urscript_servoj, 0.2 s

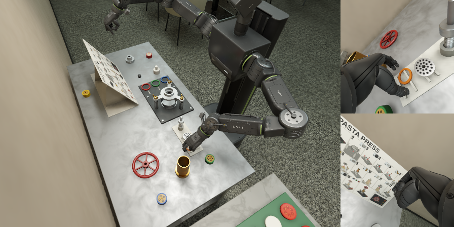R joints 133 58 -121 75 97 -67 19, 597 -417 313, 0 0 -100, 100 -9 0, 0, tips 18 37 68, 14 41 105, 5 36 62, -8 34 56, -19 32 50. L joints 100 72 -119 121 53 -52 63, 477 288 38, -8 -4 -100, -100 1 8, 60, tips 13 -3 105, 20 -75 105, 5 -75 105, -8 -34 55, -18 -33 50. Torso joints 588. Base. Camera 783 643 916, -28 -53 -80, -89 46 0
servoj([2.3175, 1.0117, -2.1116, 1.3072, 1.6961, -1.1639, 0.3333]) # right
rq_move(255) # right
set_thumb([0.018, 0.037, 0.068]) # right
set_index([0.014, 0.041, 0.105]) # right
set_middle([0.005, 0.036, 0.062]) # right
set_ring([-0.008, 0.034, 0.056]) # right
set_little([-0.019, 0.032, 0.050]) # right
servoj([1.7480, 1.2649, -2.0720, 2.1042, 0.9337, -0.8994, 1.1017]) # left
rq_move(65) # left
set_thumb([0.013, -0.003, 0.105]) # left
set_index([0.020, -0.075, 0.105]) # left
set_middle([0.005, -0.075, 0.105]) # left
set_ring([-0.008, -0.034, 0.055]) # left
set_little([-0.018, -0.033, 0.050]) # left
set_torso([0.588])
set_base([0.000, 0.000, 0.0000])

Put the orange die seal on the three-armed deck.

set_thumb([0.018, 0.037, 0.067]) # right
set_index([0.014, 0.040, 0.105]) # right
set_middle([0.006, 0.037, 0.062]) # right
servoj([1.7504, 1.2243, -2.0663, 2.0272, 1.0663, -0.8711, 1.0183]) # left
rq_move(66) # left
set_thumb([0.013, -0.002, 0.104]) # left
set_little([-0.017, -0.033, 0.050]) # left
set_base([0.000, 0.000, 0.0007])
